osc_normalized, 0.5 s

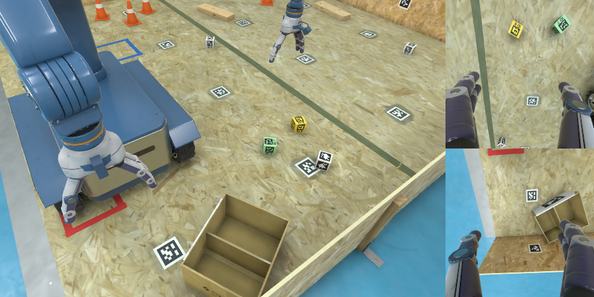R 587 -96 440, 0 0 -100, 0 100 0, 126, tips 0 -75 146, 12 74 147, -12 74 147. L 229 701 327, 0 0 -100, 0 -100 0, 126, tips 0 75 145, 12 -74 147, -12 -74 147. Camera 946 -107 881, -56 40 -72, 57 82 1

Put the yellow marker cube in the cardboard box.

[-0.142, -0.340, 0.007, 0.000, 0.000, 0.000, -1.00, 0.000, 0.000, 0.000, 0.000, 0.000, 0.000, 0.000, 0.000, 0.000, -0.001, 0.000, 0.000, 0.000, 0.000, 0.000, -1.00, 0.000, 0.000, 0.000, 0.000, 0.000, 0.000, 0.000, 0.000, 0.000]
